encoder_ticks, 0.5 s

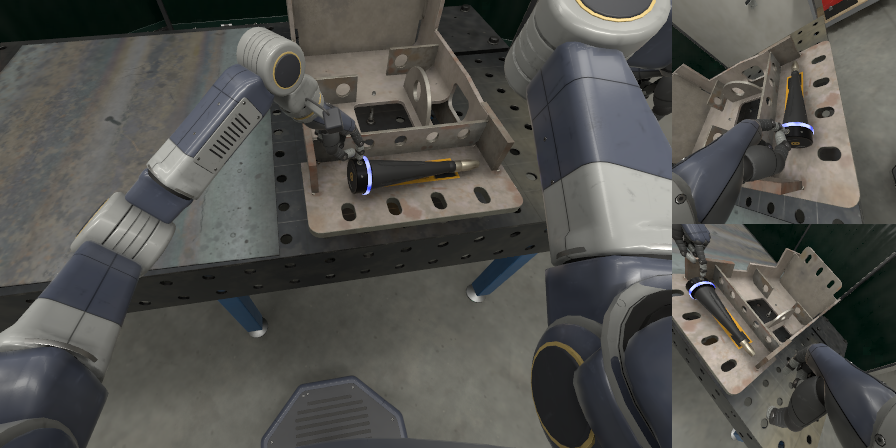R joints 17 108 89 72 -70 -107 -102, 447 -522 322, 0 0 -100, 94 34 0, 34, tips 15 13 124, 15 81 125, 7 43 74, -10 40 66, -22 39 59. L joints 2 69 -52 71 57 -86 -6, 532 -71 210, -7 12 -99, -49 86 14, 0, tips 33 -78 94, 29 -110 121, 5 -40 64, -10 -38 59, -22 -38 55. Torso joints 642. Head -9 56. Camera 105 -13 641, 55 -8 -83, -15 -99 0
2240,3275,3064,2868,1248,835,884,34,15,13,124,15,81,125,7,43,74,-10,40,66,-22,39,59,2070,2831,1459,2857,2701,1065,1979,0,33,-78,94,29,-110,121,5,-40,64,-10,-38,59,-22,-38,55,642,1947,2688

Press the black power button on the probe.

2240,3275,3064,2868,1248,835,884,34,16,14,124,15,80,125,7,43,74,-10,40,66,-21,39,59,2070,2826,1457,2864,2698,1065,1983,0,33,-78,94,29,-110,121,6,-40,64,-10,-38,58,-22,-37,55,642,1947,2688
